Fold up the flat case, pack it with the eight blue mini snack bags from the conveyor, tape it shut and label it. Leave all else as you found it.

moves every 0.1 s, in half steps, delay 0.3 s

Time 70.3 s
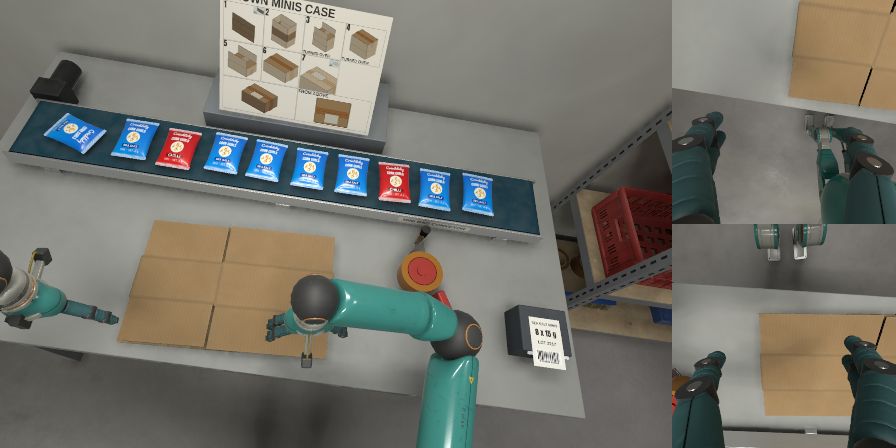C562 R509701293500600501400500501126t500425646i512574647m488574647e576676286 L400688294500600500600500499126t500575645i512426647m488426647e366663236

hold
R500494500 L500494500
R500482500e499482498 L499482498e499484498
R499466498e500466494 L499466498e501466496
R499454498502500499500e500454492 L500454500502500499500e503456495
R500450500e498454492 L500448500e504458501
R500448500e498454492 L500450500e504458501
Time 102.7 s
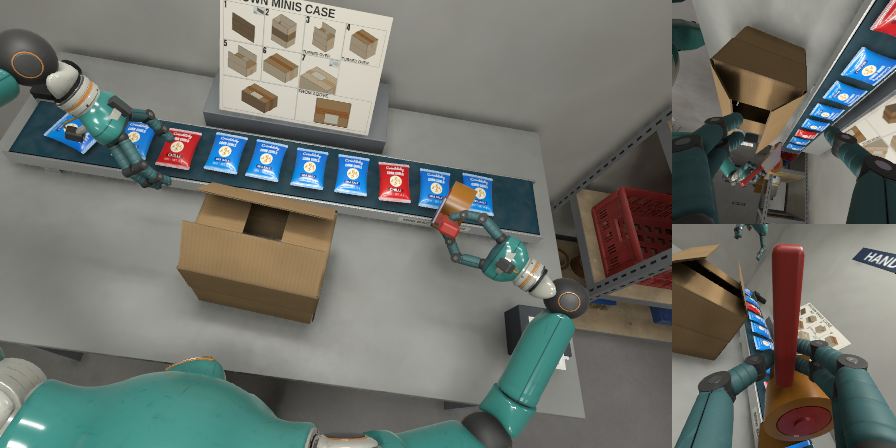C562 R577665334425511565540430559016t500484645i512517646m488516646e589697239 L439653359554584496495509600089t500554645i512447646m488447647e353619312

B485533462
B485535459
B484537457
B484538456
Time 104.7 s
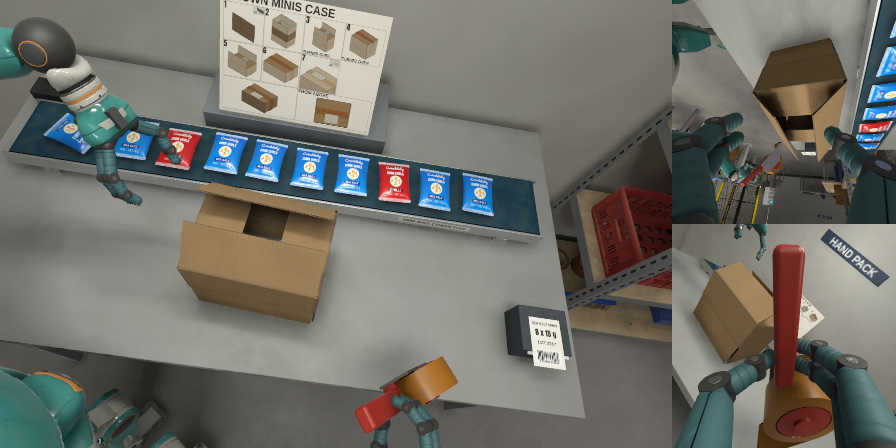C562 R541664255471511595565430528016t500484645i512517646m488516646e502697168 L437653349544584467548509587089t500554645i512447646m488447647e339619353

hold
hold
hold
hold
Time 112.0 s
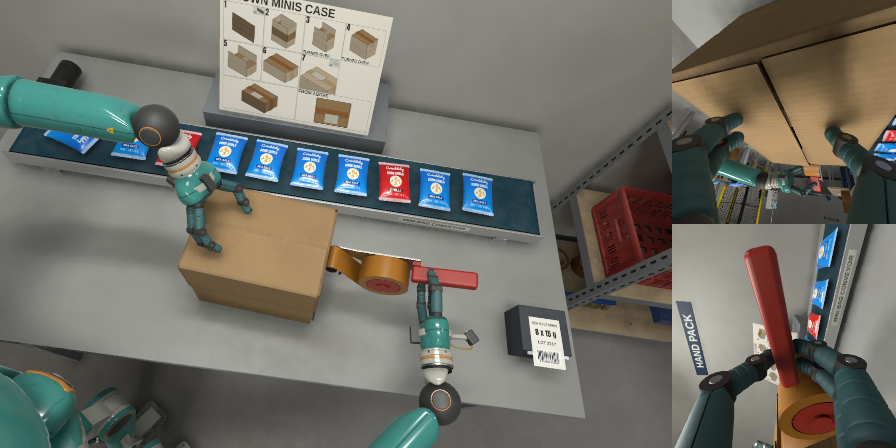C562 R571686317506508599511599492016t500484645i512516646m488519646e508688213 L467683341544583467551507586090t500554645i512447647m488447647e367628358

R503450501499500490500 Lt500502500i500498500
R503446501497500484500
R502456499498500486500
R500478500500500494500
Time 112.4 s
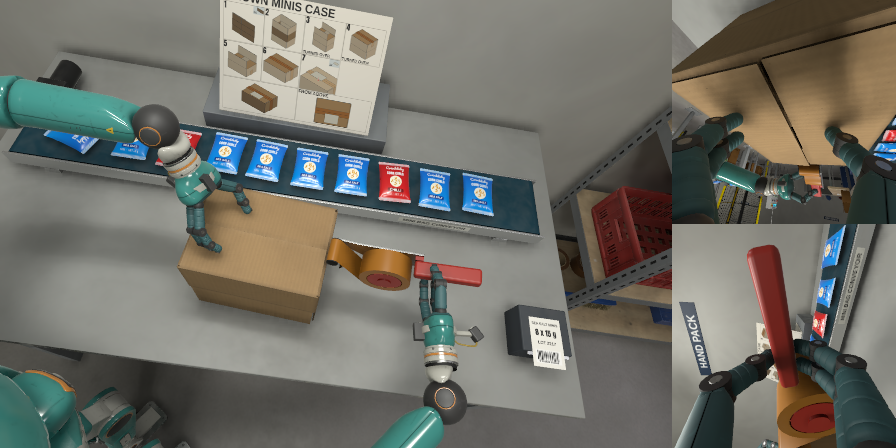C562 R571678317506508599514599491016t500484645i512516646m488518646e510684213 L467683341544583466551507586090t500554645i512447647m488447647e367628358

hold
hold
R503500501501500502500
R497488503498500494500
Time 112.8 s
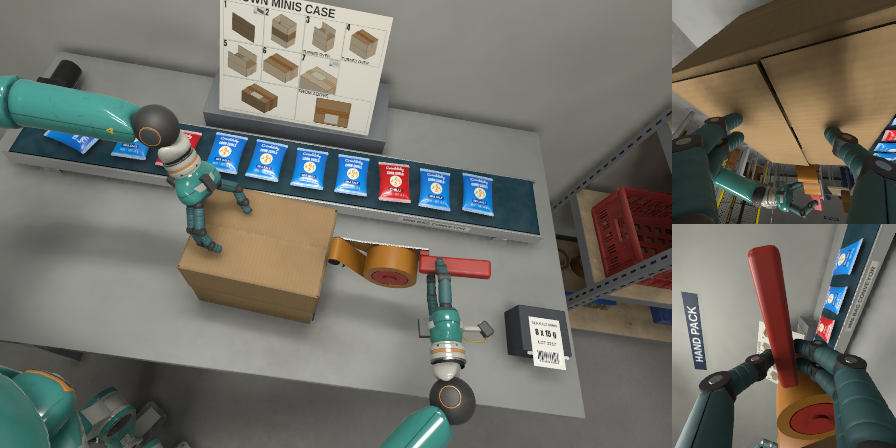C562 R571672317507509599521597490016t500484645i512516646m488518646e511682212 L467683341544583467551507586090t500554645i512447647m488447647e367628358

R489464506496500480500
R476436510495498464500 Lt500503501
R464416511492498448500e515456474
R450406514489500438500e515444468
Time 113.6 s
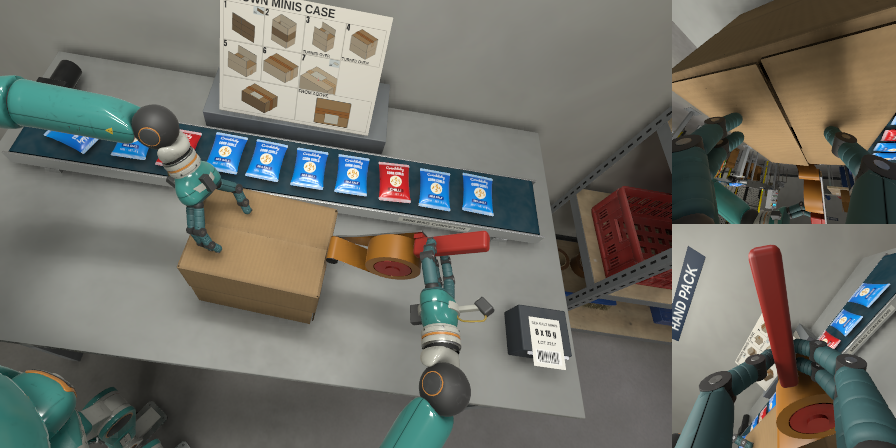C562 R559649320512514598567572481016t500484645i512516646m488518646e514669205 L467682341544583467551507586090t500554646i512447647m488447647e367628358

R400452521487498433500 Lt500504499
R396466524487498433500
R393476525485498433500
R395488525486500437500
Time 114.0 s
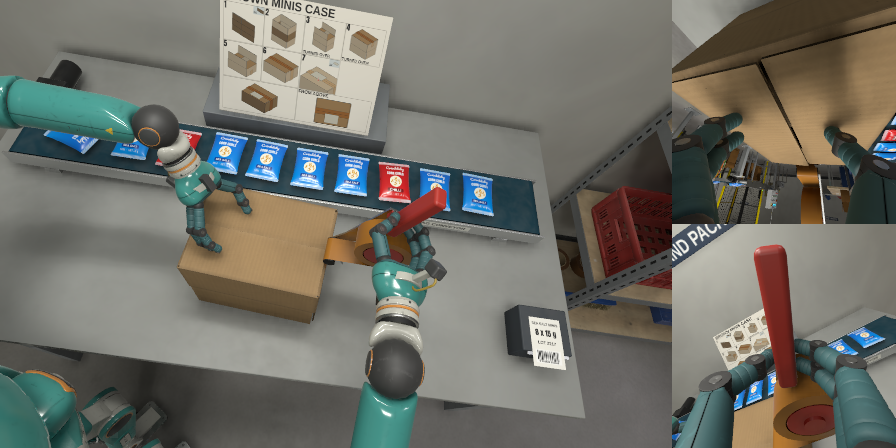C562 R539636324520516597593528476016t500484645i512516646m488517646e515659201 L467682341544583467551507586090t500554646i512447646m488447647e367628358

R400500523488500443500
R416512518492500454500 Lt500503500
R428518517494498468500
R436522516496500480500e496508533
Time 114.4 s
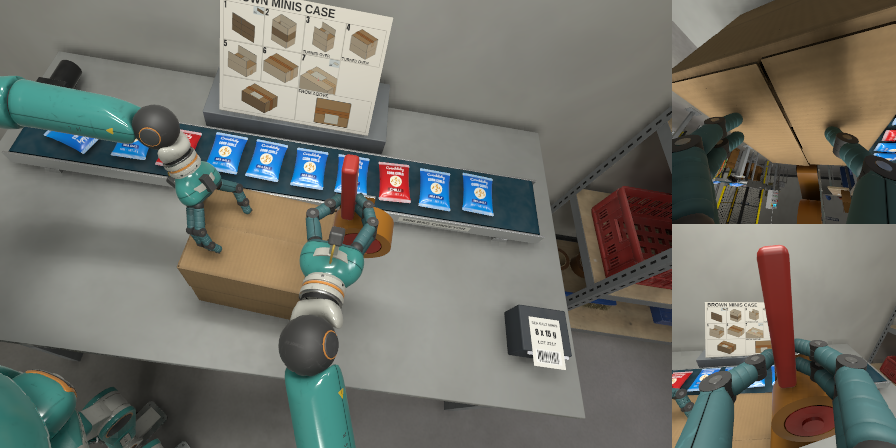C562 R516633329527515595595480476015t500484645i512516646m488517646e515656207 L467683341544583467551507586090t500554645i512447646m488447647e367628358

R438518515499500490500e494506535
R442512514498498494500
R449510512499498498500 L498518501
R466508511500500500500
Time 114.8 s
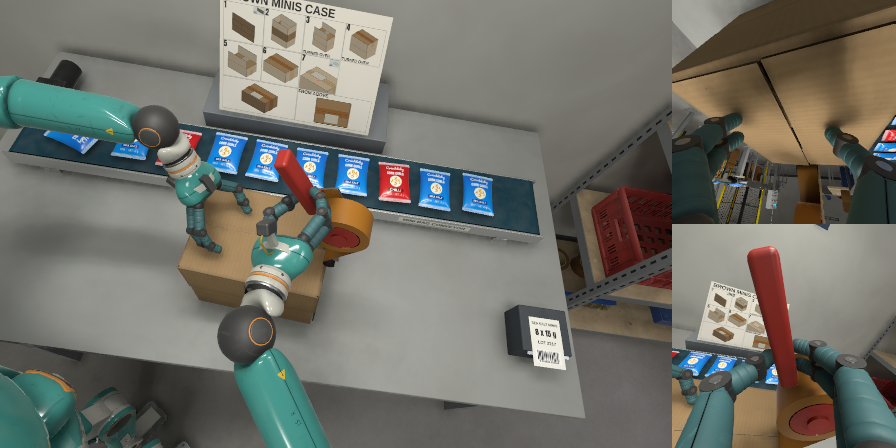C562 R501636332530512595589462476016t500484645i512515646m488518646e514657215 L467683341544583467551507586090t500554645i512447646m488447647e367628358

R486510509 Li500501501
R499508504 Li500501500
Lt500501501
hold
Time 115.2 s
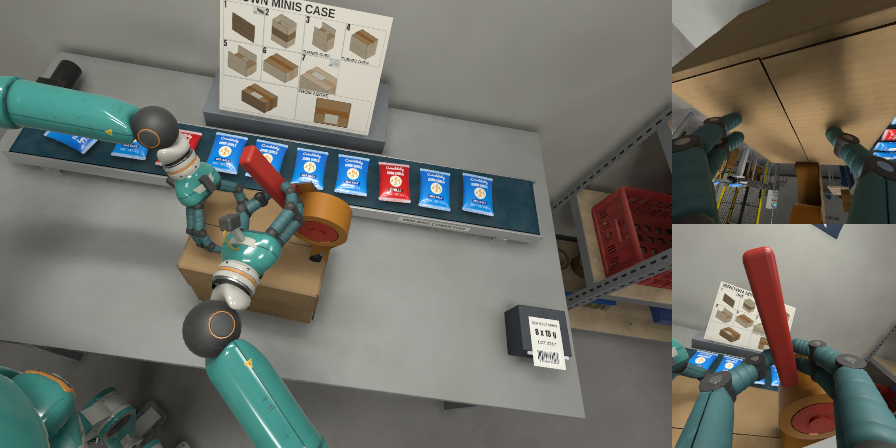C562 R493637333530511595588459477016t500484645i512515646m488518646e513658220 L467683341545583467551506586092t500555645i512446647m488447647e367628358

L494506502
L489486504495502506500t500500501
L482474522495498497500
L482472550493490483500t500498500
L483484579491482471500
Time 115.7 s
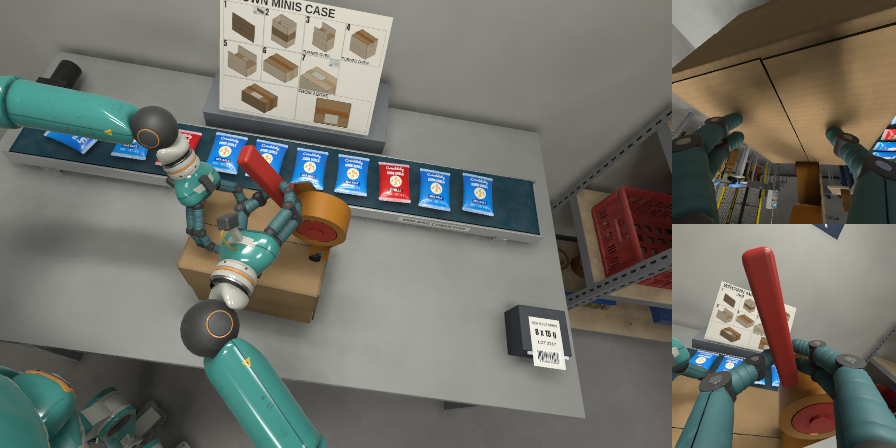C562 R493637333530511595588459477016t500484645i512515646m488518646e513658220 L467683341544584467551507585092t500557646i512447647m488447647e366628358

L485492605490474463500
L484498616489470459500
Rt500528484i500480491m500473487 L486502616491470457500
R497508503 L489518592494476466500
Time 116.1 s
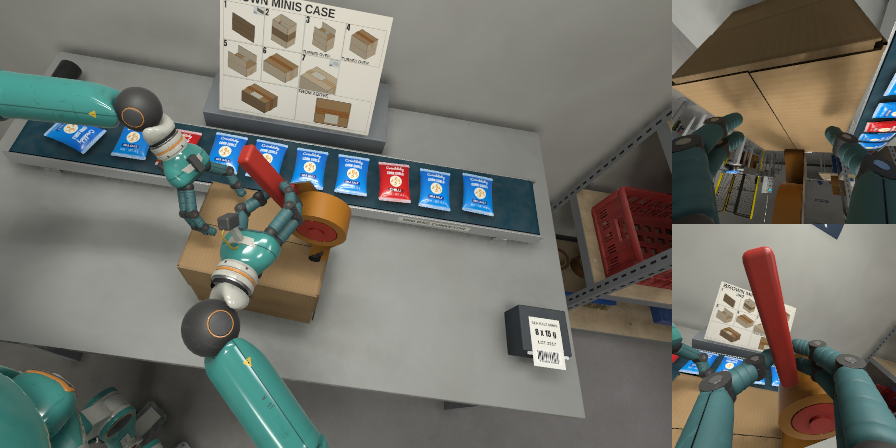C562 R493637333530511595588459477016t500484645i512515646m488518646e513658220 L463678354559574468544504590090t500554646i512447647m488447647e353633361

R485508505503498503500 L492544549497486482500
R465510509504496501500 L498546515
R439510513e485508547 L501526502
R419510517500500500500e479500565
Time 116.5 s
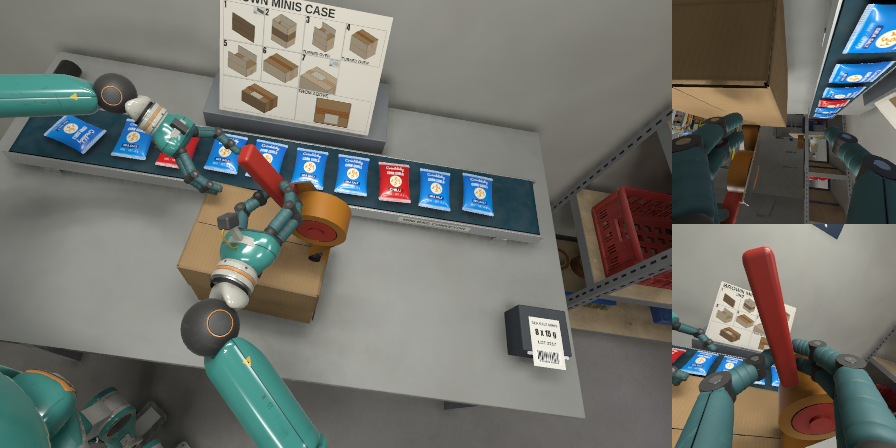C562 R492637334530511595588459477016t500484645i512515646m488518646e513659221 L461680375581554478527500596090t500554646i512447647m488447647e343643363

R414512521497500499500e473500574
R415510523e467500575 Li500502501
R416510520498500501500e463498575
R416510518499500498500e458496574 Li500503501
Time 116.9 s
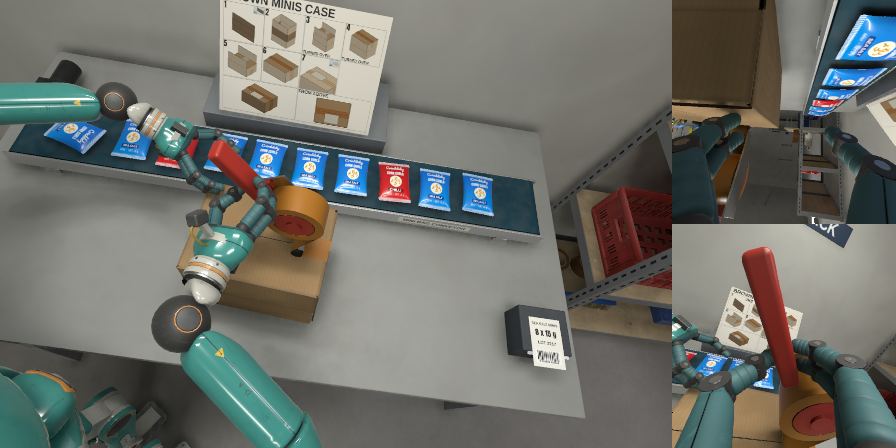C562 R480637336529509595587457477016t500484645i512515646m488518646e511659229 L461683376582552478525501597091t500554646i512446646m488447647e343644363

R416510520499500498500e454496573
R416510520e449492571
R416510520498500501500 Li500504501
R416510520497500499500
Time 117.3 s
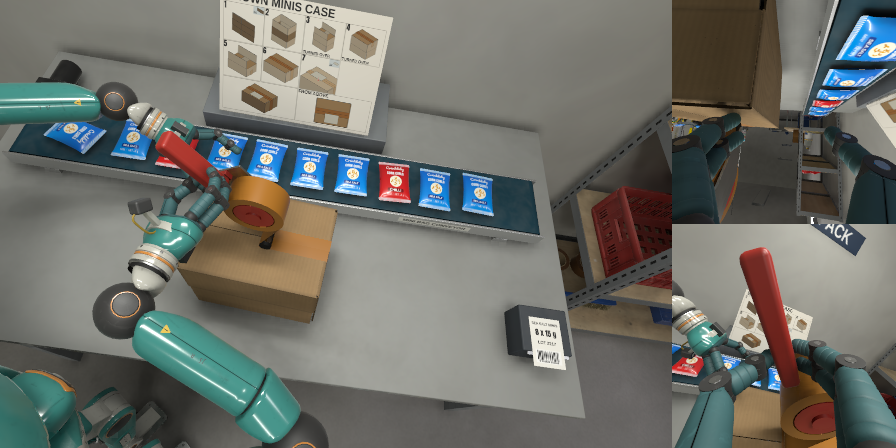C562 R459639340529508595586453478016t500484645i512515646m488519646e501658249 L461683376582552478525502597091t500554646i512445646m488447647e343645363

R416510520499500498500
R420510519499500496500e439486553 Li500505501
R433508515500498492500
R442508508499498484500
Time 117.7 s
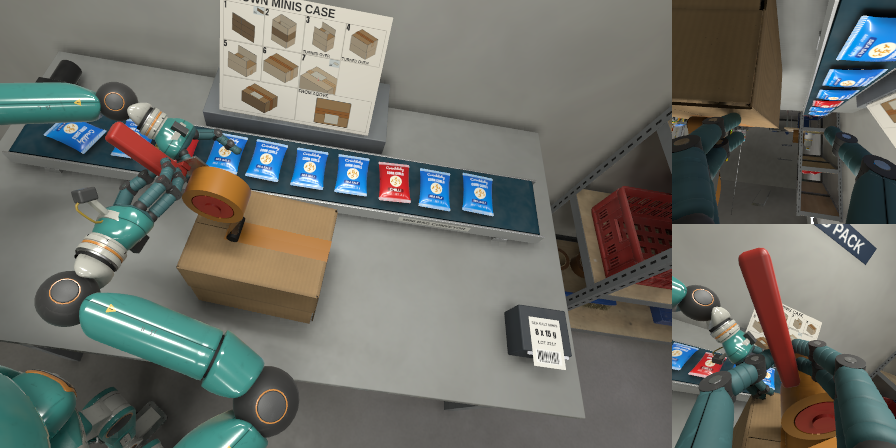C562 R441640344530508595584450478016t500484645i512515646m488519646e488656263 L461683376582552478525502597091t500554646i512446646m488447647e343645363

R450510501499496477500 Li500505501
R443512493502494466500e467474521
R428522485505490450500e460464521
R416540487505490442500 Li500506501
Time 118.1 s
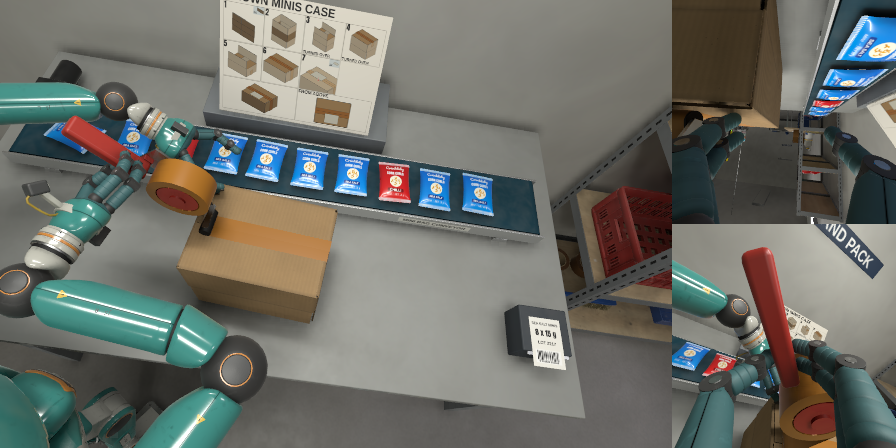C562 R427641346530507595579443479016t500484645i512515646m488518646e480653269 L461683376582552478525502597091t500554646i512446646m488447647e343644363

R411560499498492442500
R420580513490498442500i500478490m500476489e418494534
R431592522486504442500e412498532 Li500506501
R448598529485508446500e414510527
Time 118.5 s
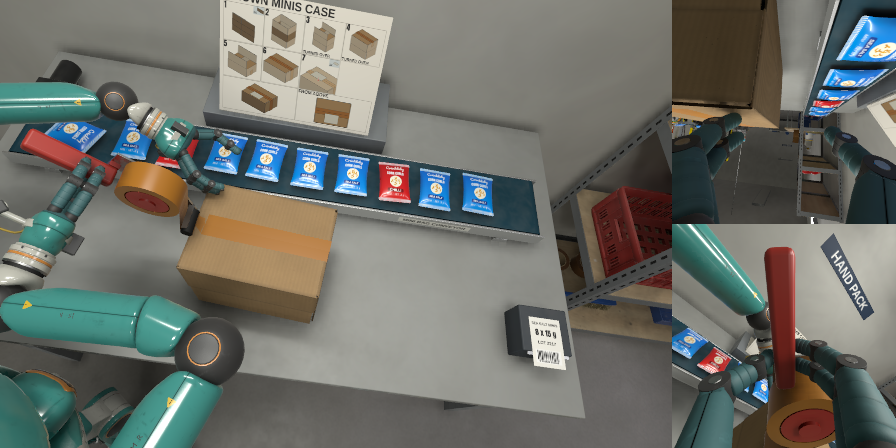C562 R409648344524494597553417482015t500483645i512516646m488516645e467647276 L461683376582552477525502597091t500554646i512446646m488447647e343644363

R463602537483514453500e417526522
R478588536485516461500e427530515 Li500507502
R488566529487512473500e446526509
R497540518491508484500e470516503 Li500507501
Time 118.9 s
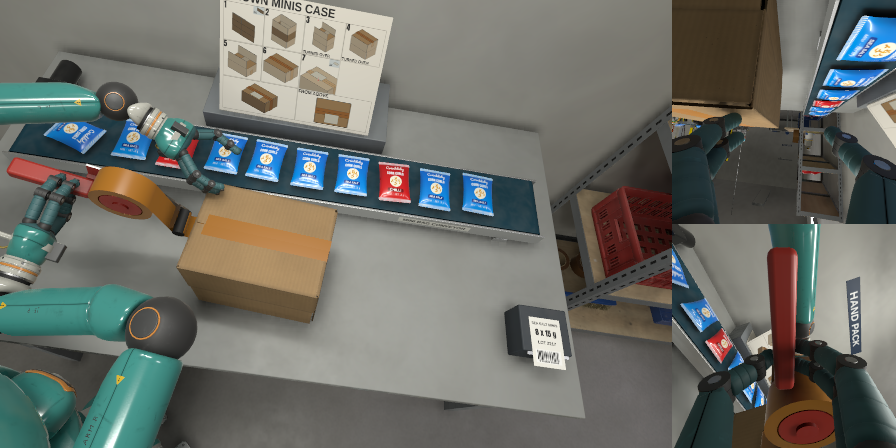C562 R396666348524493597519403489015t500483645i512516646m488515645e453648281 L461683376582552477525502597090t500554646i512446646m488447647e343644363

R500516508496504493500
Rm500478490
hold
hold
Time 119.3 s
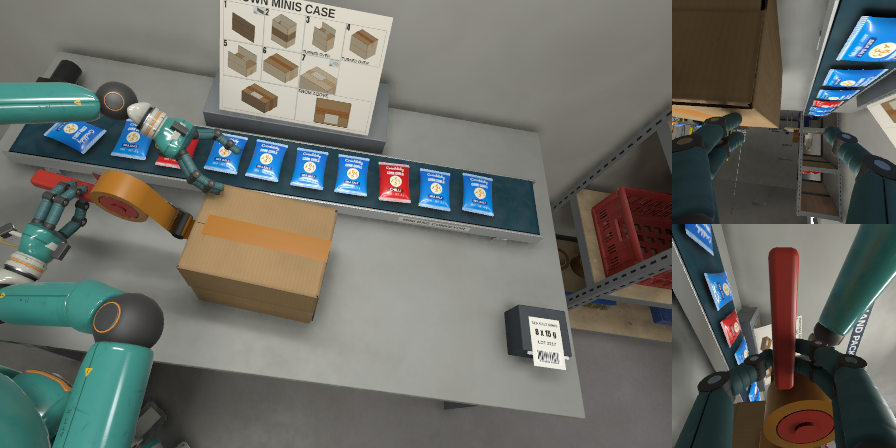C562 R393681354533496594498400496015t500483645i512516646m488515645e441654283 L461683376582552477525502597090t500554646i512447647m488447647e343644363

R518502498499498498500 L502520499
R532504494499496496500 L502526499
R536504495498496494500 L502528499
R532502496500498492500
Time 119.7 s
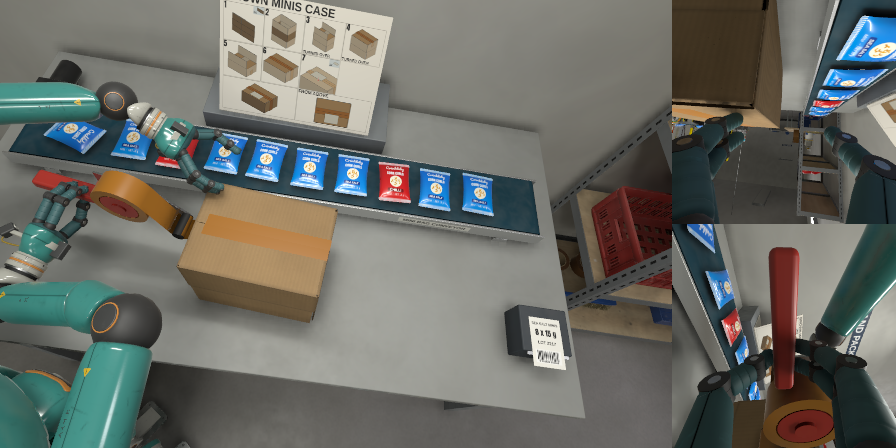C562 R393681354532496595498400496015t500483645i512516646m488515645e442654283 L461683376582552477525502597090t500554646i512448647m488447647e343645363

R525502499i500476489m500479490
hold
Ri500473488m500481491 Li500505501
hold
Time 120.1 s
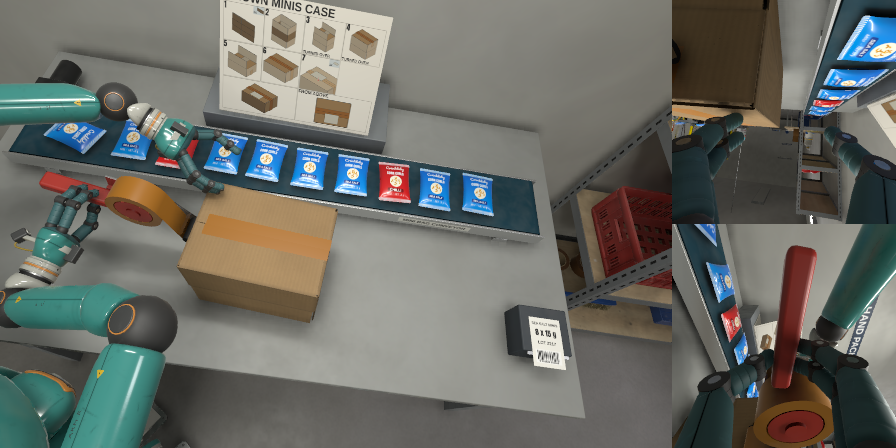C562 R399682353530495595496400496016t500483645i512519647m488514645e448653282 L461683376583551477525503597090t500554646i512448647m488447647e343645363

R508502504
R507514502e492502502 Li500504501
R505528503e488510502
R503534503499502496500e488518502
R505532503499502498500e490518501
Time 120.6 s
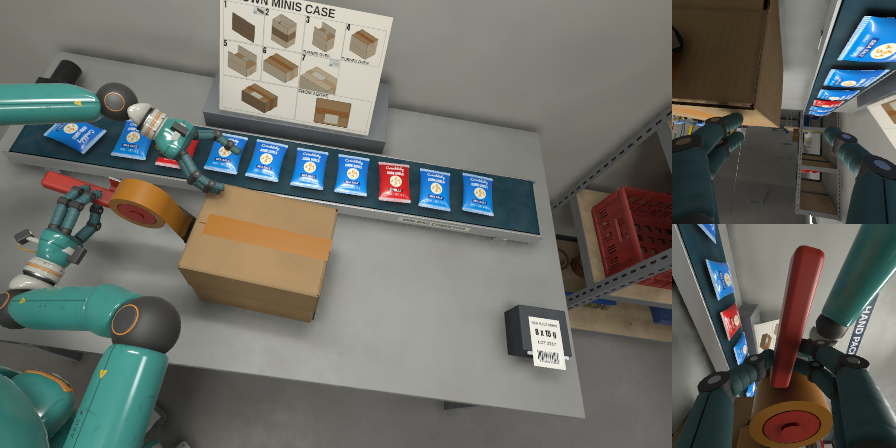C562 R399683352530495595496400496016t500483645i512519647m488514645e448653283 L461683376583551477525503597090t500554646i512448646m488447647e343645364

R509518501501502502500
R513494500502502506500
R518470498501502510500
R523450499502502514500 Li500504501
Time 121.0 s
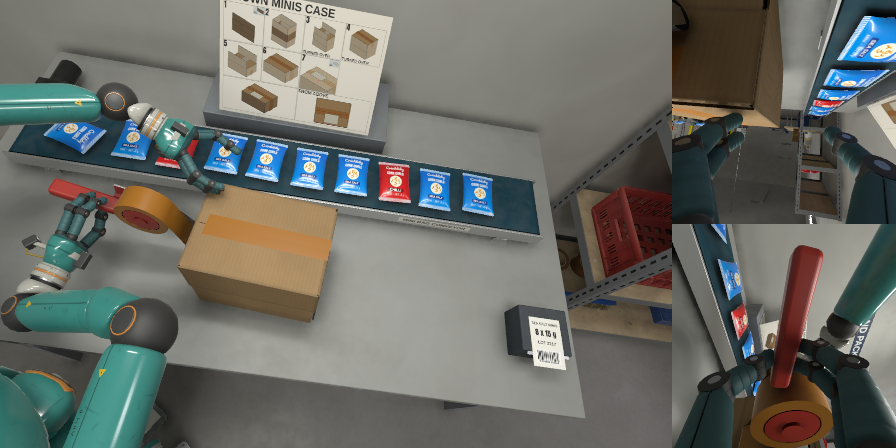C562 R399689353530495595498400496016t500483645i512519647m488514645e447657283 L461683376583551477525503597090t500554646i512447646m488447647e343645363

R529442499503502516500e536468493
R532442496503502516500e537466490
R534444496502502514500e541472489
R532450494505500515500e538480488
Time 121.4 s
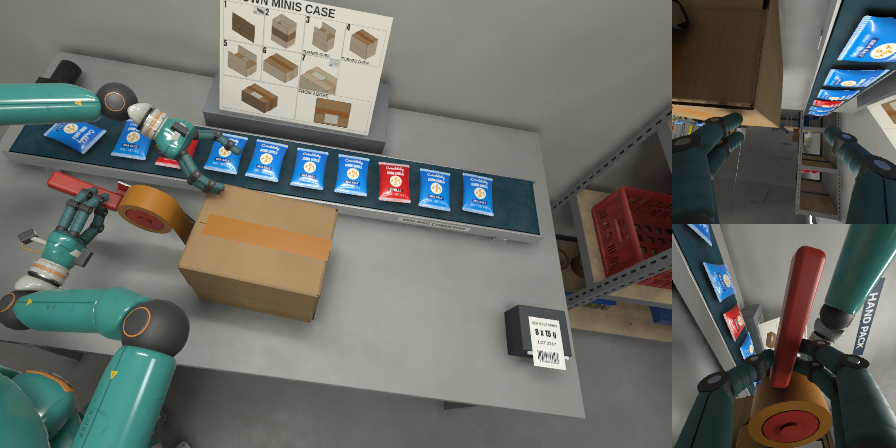C562 R403680352531498595511401494016t500483645i512519647m488514645e453654282 L461683376583551477525503597090t500554646i512447646m488447647e343645364

R513458489510496524500i500471487m500482492e531494490
R495454483517490533500e520502491
R495432472520488536500e530494488
R509400470520488536500e543478482 L502522499
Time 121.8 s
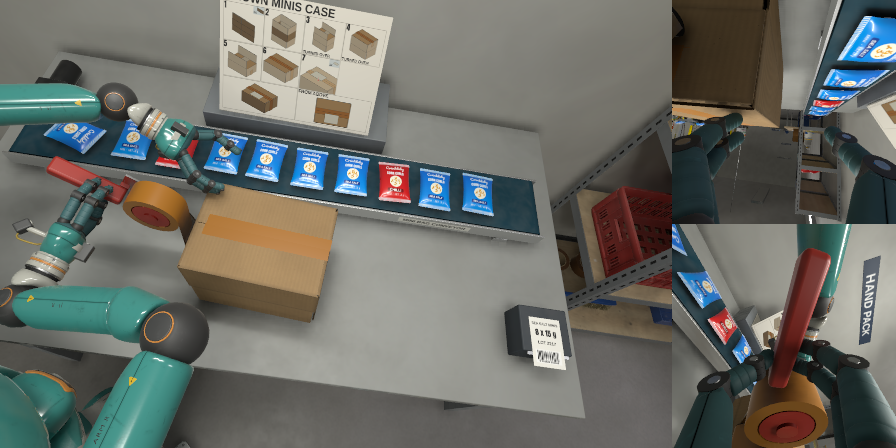C562 R408670350530499595529405490016t500483645i512519647m488514645e461651279 L461683376583551477525503597090t500554646i512447646m488447647e343645364

R527386479515492535500e543470478 L502504499
R536384493509498535500e535466478 L499482503
R537384509501504531500e522462485 L490450514
R531392518496506526500e508460491 L481428525i500499500e493468492
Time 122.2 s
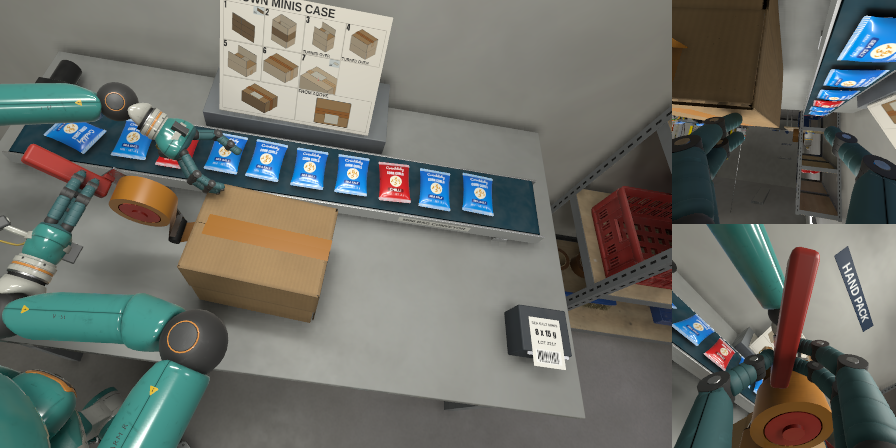C562 R410651344524494597555419481016t500483645i512518647m488514645e469648276 L461683376582552477525503597090t500554646i512447647m488447647e343645363

R522412516494506521500e498464494 L479436527i500497500e492472496
R514440512495504512500e493474498 L484454524
R507472508497502505500e496486499 L492482515
R503492503e497492499 L497496505
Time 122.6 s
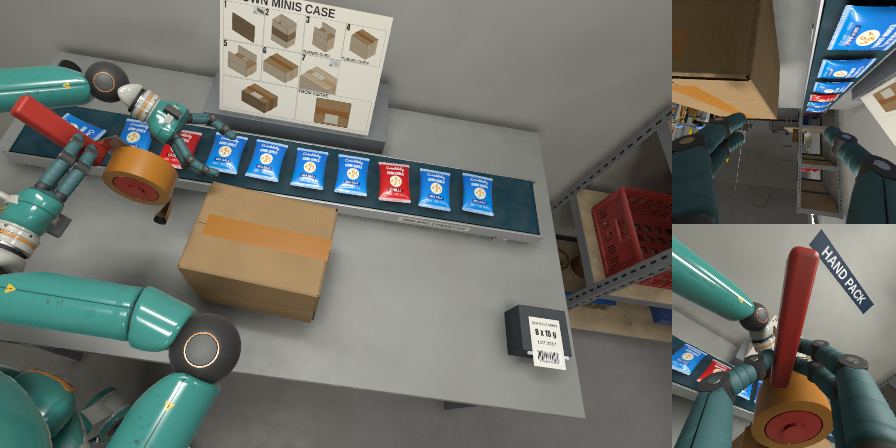C562 R416630346527500596570432480016t500483645i512518647m488514645e472642273 L458672380582553478525500597089t500554646i512450647m488447647e342640363

hold
hold
hold
hold
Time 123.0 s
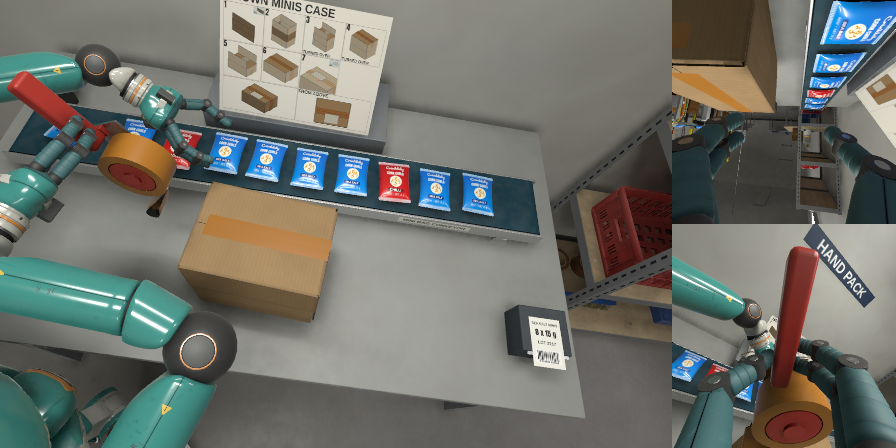C562 R418624348529503596573435480016t500483645i512518647m488514645e471638273 L457668383582553478525500597090t500554646i512448647m488447647e341638362

hold
R497500499 L500502500
hold
hold
hold
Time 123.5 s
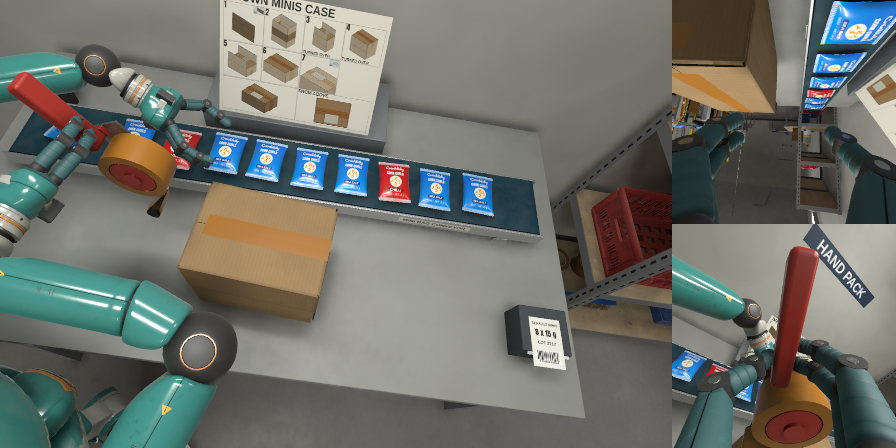C562 R418625348529503596573435480016t500483645i512518647m488514645e471638273 L457668383582553478525500597090t500554646i512448647m488447647e341638362

R528502495499502496500 L506514492
R558506492496502495500 L513528481
R589512489496504495500e569514459 L520542471
R603516487496504495500e580520448 L521548468
